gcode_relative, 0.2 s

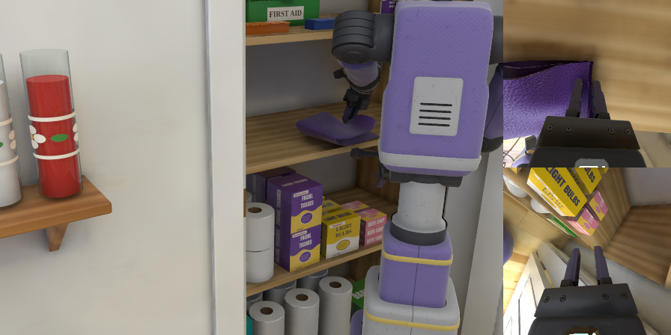R 361 82 787, 59 25 -77, 78 9 62, 21. L 511 185 923, 23 30 -93, 69 -73 -7, 15. Camera -1143 121 1357, 92 20 -34, 22 -98 0

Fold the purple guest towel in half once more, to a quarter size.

T1 G91 G1 X0.0 Y0.5 Z-0.1
T2 G91 G1 X-0.2 Y0.2 Z0.1 A0.0 B0.0 C0.0 S30.9
